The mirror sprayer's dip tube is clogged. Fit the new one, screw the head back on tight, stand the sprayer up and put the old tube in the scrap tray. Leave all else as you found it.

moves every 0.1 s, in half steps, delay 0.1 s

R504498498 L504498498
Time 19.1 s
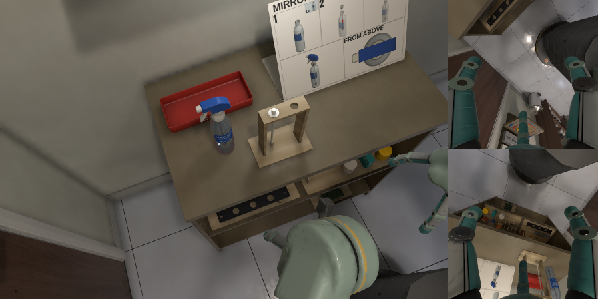C565 R588662300500600500402500481142t500418647i571541647m429541647e655621311 L520648260500600500598500519142t500582647i571459647m429459647e495604196

R504492498 L504492498
R504480498e498484501 L504480498e500482504
R501462497e498466501 L501462497e499464503
R501446497e497448499 L501444497e499448503
R503436497e497440497 L503434497e503440503
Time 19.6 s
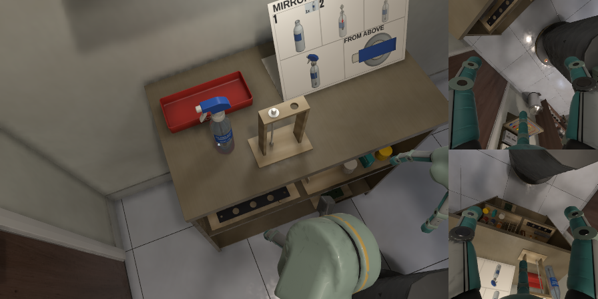C565 R588659300500600499402500481142t500418647i571541647m429541647e655619311 L520645261500600500598500519142t500582647i571459647m429459647e495601196

R504436498e498442496 L504436498e503442503
R504440498e497446499 L504440498e503444503
R502446499e497450499 L504446498e500448504
R501450497e498452501 L502448499e497450503
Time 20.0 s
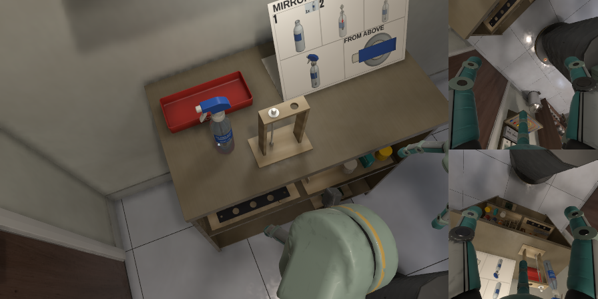C565 R588648300500600500402500481142t500418647i571541647m429541647e655608310 L520635260500600500598500519142t500582647i571459647m429459647e496591196

R501454497e499454503 L501452497e495452504
R503464497e498462505 L503462497e492460506
R504478498 Le493476505
hold
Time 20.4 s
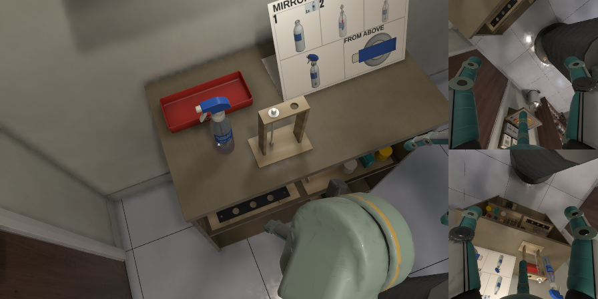C565 R588640300500600500402500481142t500418647i571541647m429541647e655599311 L520626260500600500598500519142t500582647i571459647m429459647e495582196

hold
L502496499
hold
hold
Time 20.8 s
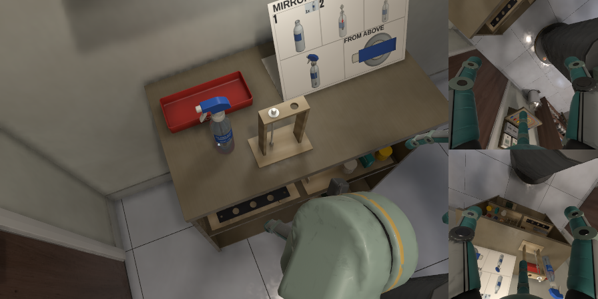C565 R588640300500600500402500481142t500418647i571541647m429541647e655599311 L520626260500600500598500519142t500582647i571459647m429459647e495582196

hold
B504505502
B511513504
B520523507
B527531509
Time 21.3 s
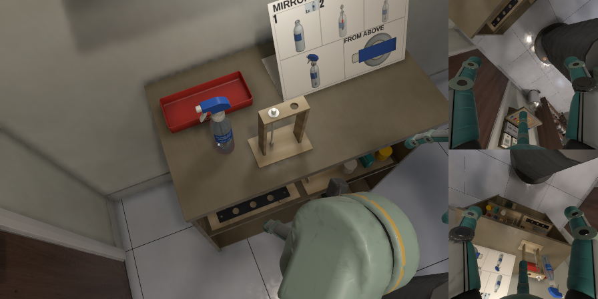C565 R586639300500600500402500480142t500418647i571541647m429541647e652599312 L519625260500600500598500520142t500582647i571459647m429459647e493582197

B533538512
B538544513
B542549515
B544552516
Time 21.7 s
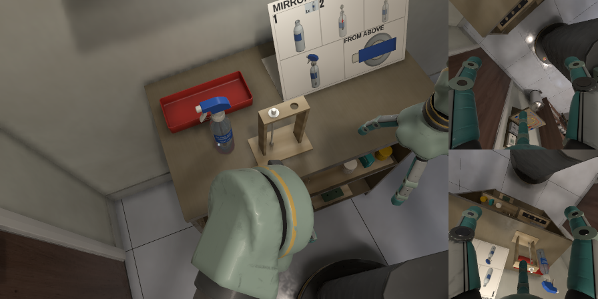C565 R561640311500600499403500477142t500418647i571541647m429541647e624599327 L495626269500600500597500523142t500582647i571459647m429459647e470582205

B544553516
B544552516
B543550515
B540546514
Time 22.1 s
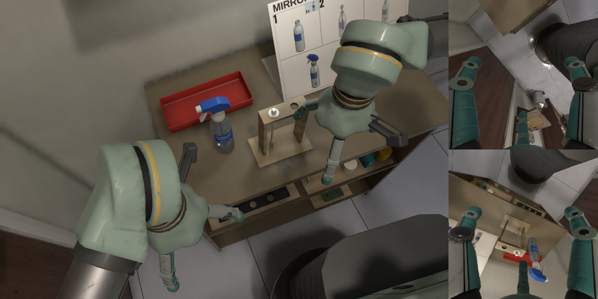C565 R531639322500600500404500472142t500418647i571541647m429541647e594599340 L467626276500600500596500528142t500582647i571459647m429459647e446582211

B535541512
B529534511
B522526508
B515517506
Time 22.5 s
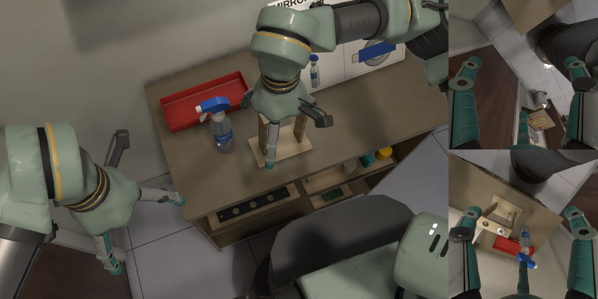C565 R511640329500600499405500469142t500418647i571541647m429541647e577599347 L448626282501600500595500531142t500582647i571459647m429459647e432582214

B507508503
hold
hold
hold
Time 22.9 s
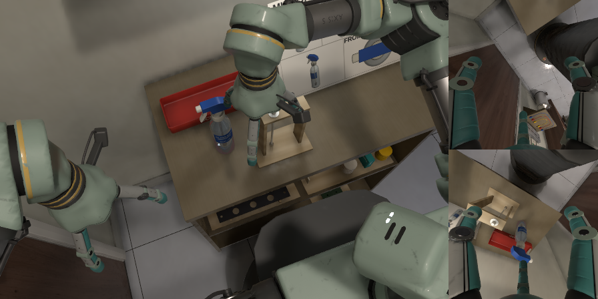C565 R505639330500600500405500468142t500418647i571541647m429541647e571599350 L442626282500600500595500532142t500582647i571459647m429459647e427582215

hold
hold
hold
hold
